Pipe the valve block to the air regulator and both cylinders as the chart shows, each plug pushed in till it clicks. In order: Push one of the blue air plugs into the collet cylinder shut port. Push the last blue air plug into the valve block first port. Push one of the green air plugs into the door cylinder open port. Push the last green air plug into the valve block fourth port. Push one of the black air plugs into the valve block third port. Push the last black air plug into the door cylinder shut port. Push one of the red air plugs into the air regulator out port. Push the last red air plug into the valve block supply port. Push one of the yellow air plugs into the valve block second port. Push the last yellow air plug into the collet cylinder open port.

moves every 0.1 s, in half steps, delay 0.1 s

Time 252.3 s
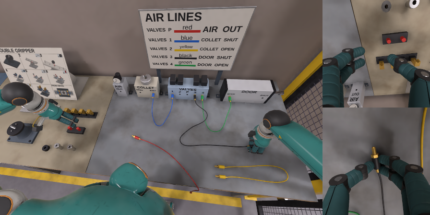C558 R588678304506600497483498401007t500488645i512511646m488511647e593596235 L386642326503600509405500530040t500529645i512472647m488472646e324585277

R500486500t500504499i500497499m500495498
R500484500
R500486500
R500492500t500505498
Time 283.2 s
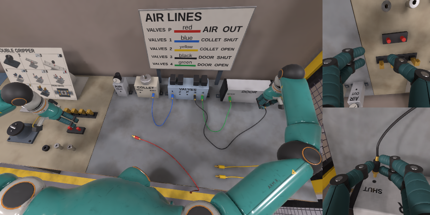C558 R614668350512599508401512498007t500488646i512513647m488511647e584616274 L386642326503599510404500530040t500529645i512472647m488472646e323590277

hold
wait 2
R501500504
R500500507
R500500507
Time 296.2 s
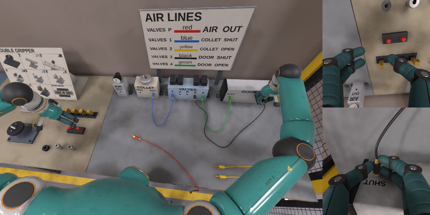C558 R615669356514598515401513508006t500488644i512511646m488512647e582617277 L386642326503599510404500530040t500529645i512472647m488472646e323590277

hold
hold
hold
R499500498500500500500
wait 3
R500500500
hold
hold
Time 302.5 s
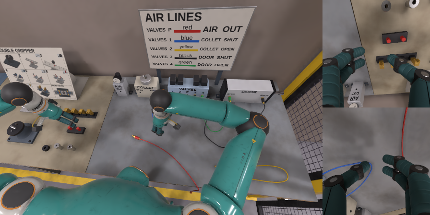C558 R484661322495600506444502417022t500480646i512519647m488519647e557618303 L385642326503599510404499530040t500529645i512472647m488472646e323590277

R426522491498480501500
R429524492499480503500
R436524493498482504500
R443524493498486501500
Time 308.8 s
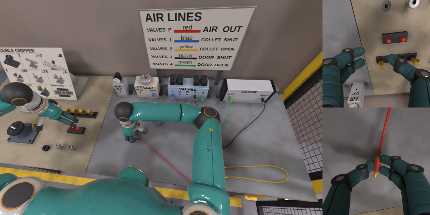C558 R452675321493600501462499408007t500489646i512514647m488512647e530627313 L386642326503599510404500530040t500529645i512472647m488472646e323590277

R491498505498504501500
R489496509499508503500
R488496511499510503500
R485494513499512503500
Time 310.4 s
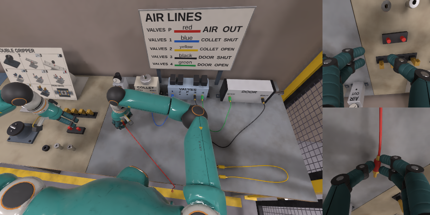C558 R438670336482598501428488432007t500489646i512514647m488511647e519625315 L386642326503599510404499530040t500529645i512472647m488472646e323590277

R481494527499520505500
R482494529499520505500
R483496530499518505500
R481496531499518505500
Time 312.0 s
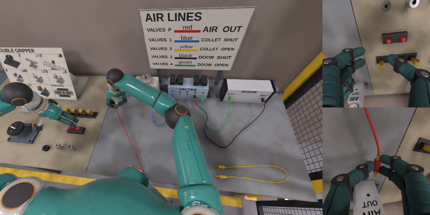C558 R427667363470595508406471482007t500489646i512514647m488511647e504623315 L386642326503599510404499530040t500529645i512472647m488472646e323590277

R500500532498516504500
R500502532499510503500
R500502528
R501502522
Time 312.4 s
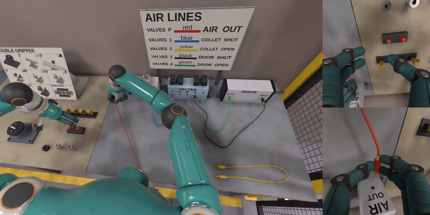C558 R427668371468594510405468493007t500489646i512514647m488511647e499621314 L386642326503599510404499530040t500529645i512472647m488472646e323590277

R502500520
R502500515
R501500511
hold
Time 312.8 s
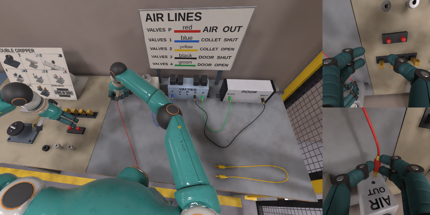C558 R427668375468594511405468493007t500489646i512514647m488511647e496620314 L386642326503599510404499530040t500529645i512472647m488472646e323590277

R499500503
hold
hold
hold
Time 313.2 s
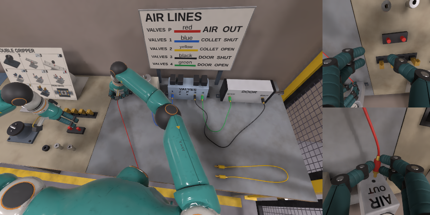C558 R427668375468594511405468493007t500489646i512514647m488511647e496620314 L386642326503599510404500530040t500529645i512472647m488472646e323590277

hold
hold
hold
hold
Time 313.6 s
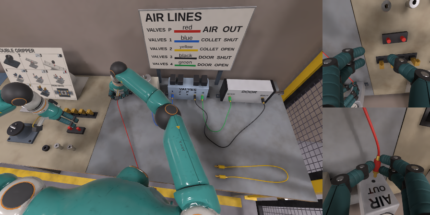C558 R427668375468594511405468493007t500489646i512514647m488511647e496620314 L386642326503599510404500530040t500529645i512472647m488472646e323590277

hold
hold
hold
hold
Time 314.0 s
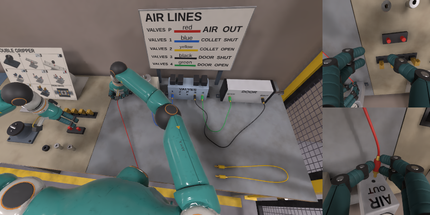C558 R427668375468594511405468493007t500489646i512514647m488511647e496620314 L386642326503599510404500530040t500529645i512472647m488472646e323590277

hold
hold
hold
hold
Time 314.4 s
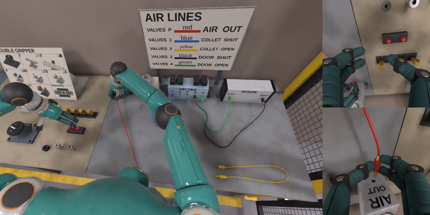C558 R427668375468594511405468493007t500489646i512514647m488511647e496620314 L386642326503599510404500530040t500529645i512472647m488472646e323590277

hold
hold
hold
hold
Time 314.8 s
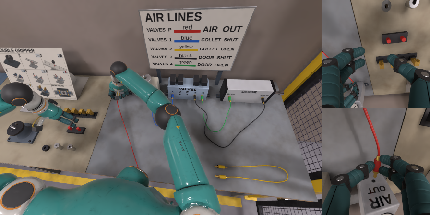C558 R427668375468594511405468493007t500489646i512514647m488511647e496620314 L386642326503599510404500530040t500529645i512472647m488472646e323590277

hold
hold
R501500502
R500500504497500499500
R501500506
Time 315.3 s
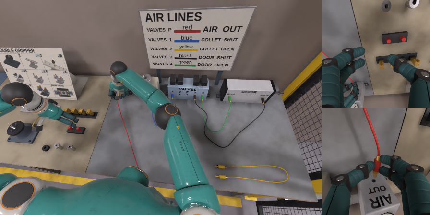C558 R427668376468594511405468493007t500489646i512514647m488511647e496620314 L386642326503599510404500530040t500529645i512472647m488472646e323590277

R501500506
R504500507
R502500508
R502500508500502500500
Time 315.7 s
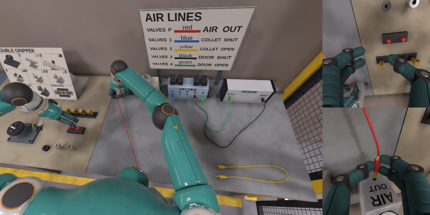C558 R428668377468594510405468494007t500489646i512514647m488511647e493618313 L386642326503599510404499530040t500529645i512472647m488472646e323590277

R499500507
R499500507
R499500507
R501500506
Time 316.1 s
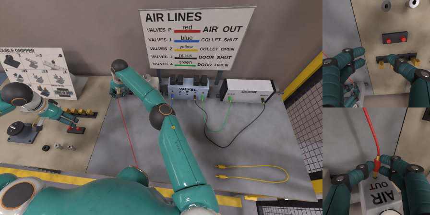C558 R428668379468594510405468494007t500489646i512514647m488511647e490617312 L386642326503599510404499530040t500529645i512472647m488472646e323590277

R501500506
R501500506
R501500506
R502500508t500508497m500492497
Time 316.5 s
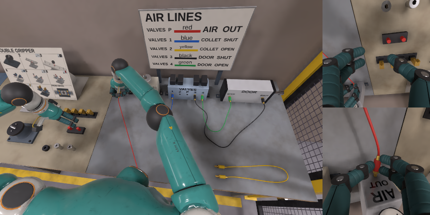C558 R428668379468594510405468494007t500489646i512514647m488511647e488617312 L386642326503599510404499530040t500529645i512472647m488472646e323590277

R502500508
Rt500509496m500491496
R501500506
hold
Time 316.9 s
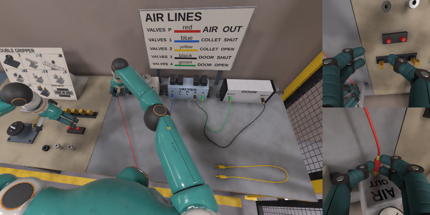C558 R428668380468594509405468494006t500489646i512514647m488511647e487616311 L386642326503599510404499530040t500529645i512472647m488472646e323590277

Rt500508497i500495499
hold
hold
hold
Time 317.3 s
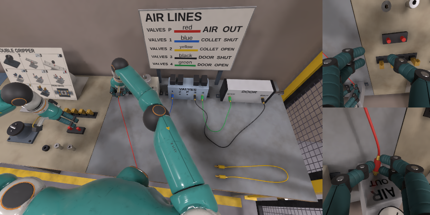C558 R428668380468594509405468494006t500489646i512514647m488511646e486615311 L386642326503599510404500530040t500529645i512472647m488472646e323590277

hold
hold
R501500502t500511495i500493497m500490496
hold
Rt500504499i500498499m500497499
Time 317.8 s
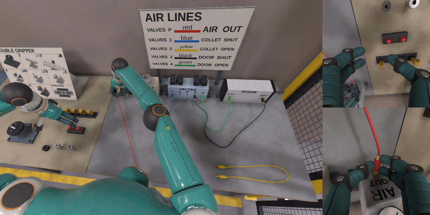C558 R428668380468594510405468494006t500489646i512514647m488511646e486616311 L386642326503599510404500530040t500529645i512472647m488472646e323590277

Rt500499500i500501500m500501500
Rt500497500i500503500m500503500
R501502502t500496500i500504500m500504500
Rt500496500i500505500m500505500
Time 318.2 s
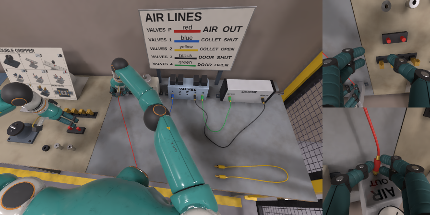C558 R428668380468594510405468494010t500487646i512515647m488513646e486616311 L386642326503599510404500530040t500529645i512472647m488472646e323590277

Rt500493499
Rt500495499i500501499m500503500
Rt500497499
hold
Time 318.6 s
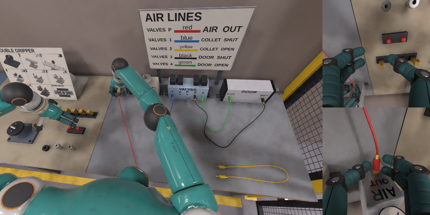C558 R428668380468594510405468494020t500481646i512519647m488517647e486616311 L386642326503599510404500530040t500529645i512472647m488472646e323590277

hold
R499500498502506499500
R499502498504512500500
R499504498504514500500
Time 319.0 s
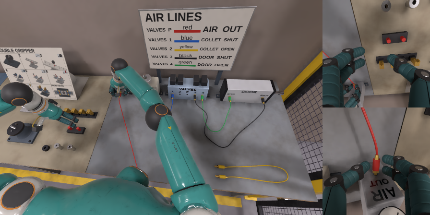C558 R428668380469594513405469498020t500481645i512518646m488518647e490617312 L385642326503599510404500530040t500529645i512472647m488472646e323590277

R497506499504514500500
R496504498504514500500
R496502498504514500500
R499502498503510501500
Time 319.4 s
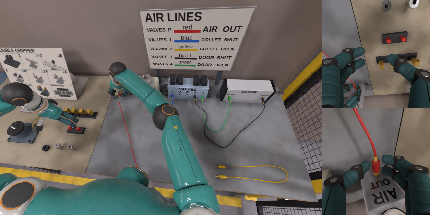C558 R427669380471594518405469506020t500481645i512518646m488518647e493619313 L385642326503599510404500530040t500529645i512472647m488472646e323590277

hold
hold
Rt500504500i500496500m500496500
Rt500505500m500495500
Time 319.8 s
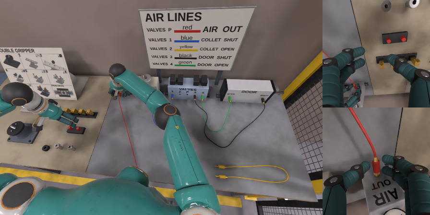C558 R427669380471594520405469509020t500481645i512518646m488518647e495620314 L386642326503599510404500530040t500529645i512472647m488472646e323590277

Ri500496500
Rt500505500i500496500m500495500
Rt500502500i500496500m500495500
Rt500499500i500496500m500499500
Ri500495500m500500499
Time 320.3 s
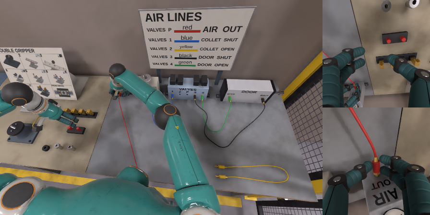C558 R427669380471594520405469509011t500485646i512513646m488513647e495620314 L386642326503599510404500530040t500529645i512472647m488472646e323590277

Rt500507498i500497499m500494498
Rt500518493i500491496m500487495
Rt500527486i500485492m500480491
Rt500526486i500482491m500479490
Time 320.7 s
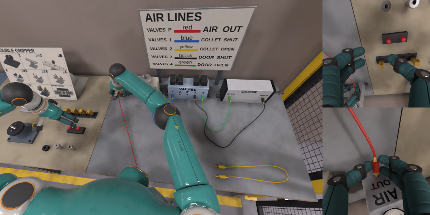C558 R427669380471594520405469508008t500487645i512511647m488512647e495620314 L386642326503599510404500530040t500529645i512472647m488472646e323590277

Rt500525486i500481491m500478490
Ri500481491
hold
hold
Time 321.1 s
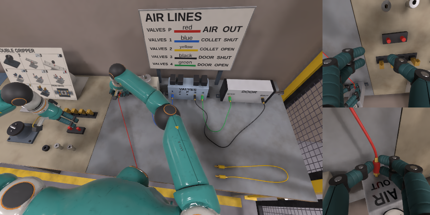C558 R427669380471594520405469508006t500488645i512511646m488512647e495620314 L386642326503599510404500530040t500529645i512472647m488472646e323590277

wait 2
R501500502
R500500504
R501500506
R502500508
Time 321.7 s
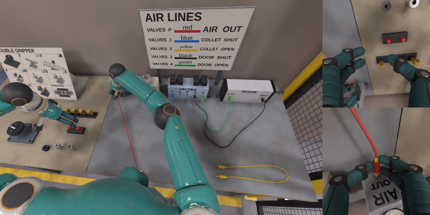C558 R427669380471594520405469508006t500488645i512511646m488512647e494620313 L386642326503599510404499530040t500529645i512472647m488472646e323590277

R504500511
R503500514
R503500514
R503500514
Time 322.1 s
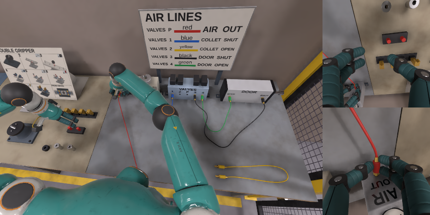C558 R427669380471594519405469508006t500488645i512511646m488511647e493619313 L386642326503599510404499530040t500529645i512472647m488472646e323590277

R504500516
R505502518
hold
hold
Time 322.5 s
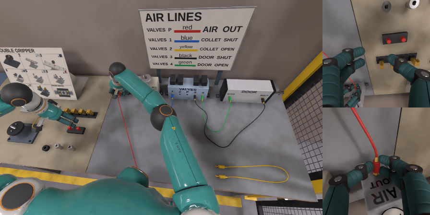C558 R427669381471594519405469508006t500488645i512511646m488511647e491619313 L386642325503599510404499530040t500529645i512472647m488472646e323590277

hold
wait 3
R505502518
R506502519
hold
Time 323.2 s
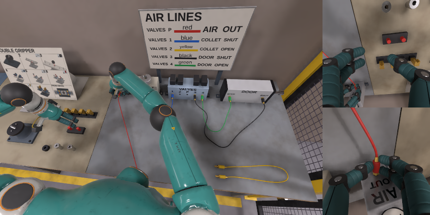C558 R427669381471594519405469508006t500488645i512511646m488511647e491618313 L386642325503599510404499530040t500529645i512472647m488472646e323590277

R507502521
R505502518
R505500518
hold
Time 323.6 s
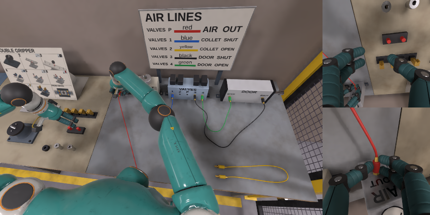C558 R427669382471594519405469508006t500488645i512511646m488511647e490618312 L386642325503599510404499530040t500529645i512472647m488472646e323590277

hold
hold
hold
hold
hold
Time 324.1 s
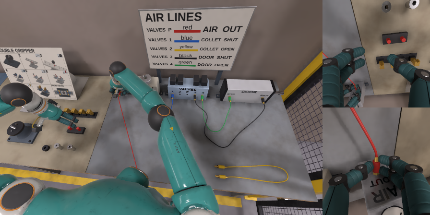C558 R427669382471594519405469508006t500488645i512511646m488511647e490618312 L386642325503599510404499530040t500529645i512472647m488472646e323590277

R504502511
R504502507
R503502501
R502502496
